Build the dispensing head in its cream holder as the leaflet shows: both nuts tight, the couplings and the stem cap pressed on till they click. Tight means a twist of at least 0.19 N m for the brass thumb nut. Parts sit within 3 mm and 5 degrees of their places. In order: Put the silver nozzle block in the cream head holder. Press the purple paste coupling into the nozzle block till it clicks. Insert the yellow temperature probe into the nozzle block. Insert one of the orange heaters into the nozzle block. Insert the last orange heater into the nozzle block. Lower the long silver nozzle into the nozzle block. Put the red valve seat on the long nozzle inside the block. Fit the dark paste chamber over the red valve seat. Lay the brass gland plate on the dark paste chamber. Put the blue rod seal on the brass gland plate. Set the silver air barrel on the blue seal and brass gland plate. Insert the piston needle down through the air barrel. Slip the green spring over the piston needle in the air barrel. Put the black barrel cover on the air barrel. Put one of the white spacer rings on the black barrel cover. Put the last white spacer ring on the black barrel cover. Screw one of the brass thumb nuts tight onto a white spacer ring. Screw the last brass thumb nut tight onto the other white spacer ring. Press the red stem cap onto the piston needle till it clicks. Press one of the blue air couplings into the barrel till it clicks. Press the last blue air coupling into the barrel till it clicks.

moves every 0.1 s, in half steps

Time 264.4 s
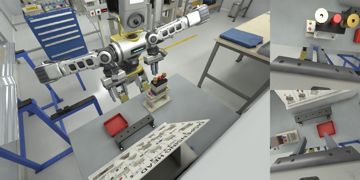C547 R476624355519594472417500444060e395589365 L526632407513597478413501450013e585561443

L518496463498484501500e497498499
hold
hold
L500500500500500500500
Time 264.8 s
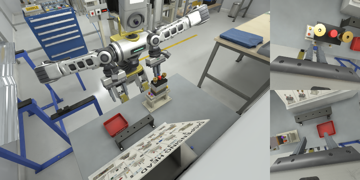C547 R476624355519594472417500444060e395589366 L528631403515597478417500444013e584561442

L501502497
L506502492
L510504486
L509504489
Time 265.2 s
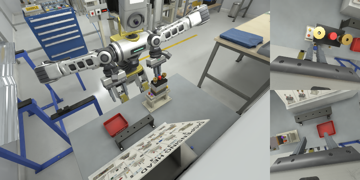C547 R476624355519594472417500444060e395589366 L529632401515597479417500444013e585562442

L505504494
L501506497
L500508500
L500508500
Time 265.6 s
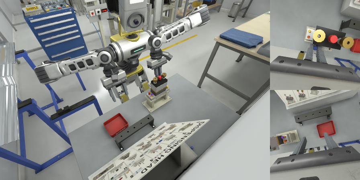C547 R476624355519594472417500444060e395589366 L530633400515597479417500444013e585563442

L500510500
L500510500
L500510500
L500510500
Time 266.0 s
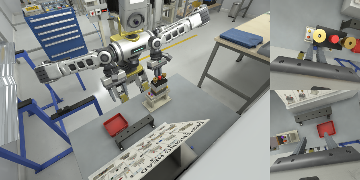C547 R476624355519594472417500444060e395589366 L530634400515596478417500444013e585563441

hold
hold
L500512500
L500518500
L502520499
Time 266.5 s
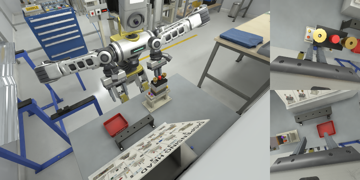C547 R476624355519594472417500444060e395589366 L530635400515596478417500444013e585563441

L502522499
hold
hold
L500510500
L500504500
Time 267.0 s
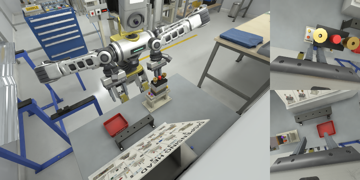C547 R476624355519594472417500444060e395589366 L530636400515596478417500444013e585564441

hold
hold
L500498500500500500509
L500494500
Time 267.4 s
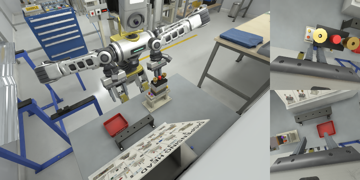C547 R476624355519594472417500444060e395589366 L530636400515596478417500444014e585564441

hold
L500494500500500500509
L500496500500500500509
L500498500500500500509
hold
